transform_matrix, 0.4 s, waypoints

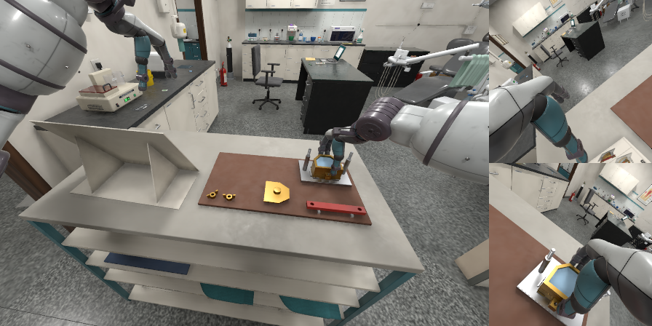R 835 -117 79, -1 2 -100, 96 29 0, 88, tips 22 3 153, 30 114 154, 5 110 155. L 736 460 348, 0 0 -100, -100 0 0, 119, tips 21 14 152, 30 -130 154, 6 -130 154. Camera 223 25 507, 75 22 -63, 29 -96 0
right matrix: -0.292 0.956 -0.007 0.835 0.956 0.293 0.016 -0.117 0.018 -0.002 -1.000 0.079; gripper: 0.088; thumb: 0.022 0.003 0.153; index: 0.030 0.114 0.154; middle: 0.005 0.110 0.155
left matrix: 0.000 -1.000 0.000 0.736 -1.000 0.000 0.000 0.460 0.000 0.000 -1.000 0.348; gripper: 0.119; thumb: 0.021 0.014 0.152; index: 0.030 -0.130 0.154; middle: 0.006 -0.130 0.154

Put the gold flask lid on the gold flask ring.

right matrix: -0.293 0.956 -0.007 0.835 0.956 0.293 0.016 -0.117 0.018 -0.002 -1.000 0.088; gripper: 0.094; thumb: 0.022 0.000 0.153; index: 0.030 0.115 0.154; middle: 0.005 0.116 0.155
